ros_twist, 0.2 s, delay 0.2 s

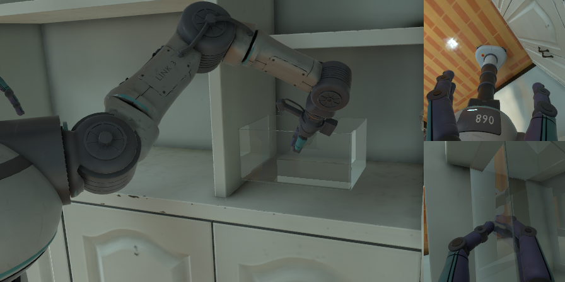R 180 -560 111, 68 -2 -73, 56 -63 54, 0, tips 0 -5 94, 8 6 97, -8 2 96. L 275 -25 220, 0 0 -100, 0 -100 0, 83, tips 0 50 96, 8 -49 97, -8 -49 97. Camera -533 -137 323, 92 -32 -23, -34 -94 -5

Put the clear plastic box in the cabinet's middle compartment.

right_twist: {linear: {x: -0.093, y: 0.029, z: 0.000}, angular: {x: 0.01, y: -0.01, z: 0.13}}
right_gripper: {position: 0.000}
right_thumb: {thumb_x: 0.000, thumb_y: 0.000, thumb_z: 0.000}
right_index: {index_x: 0.000, index_y: 0.000, index_z: 0.000}
right_middle: {middle_x: 0.000, middle_y: 0.000, middle_z: 0.000}
left_twist: {linear: {x: 0.000, y: 0.000, z: 0.000}, angular: {x: 0.00, y: 0.00, z: 0.00}}
left_gripper: {position: 0.083}
left_thumb: {thumb_x: 0.000, thumb_y: 0.000, thumb_z: 0.000}
left_index: {index_x: 0.000, index_y: 0.000, index_z: 0.000}
left_middle: {middle_x: 0.000, middle_y: 0.000, middle_z: 0.000}
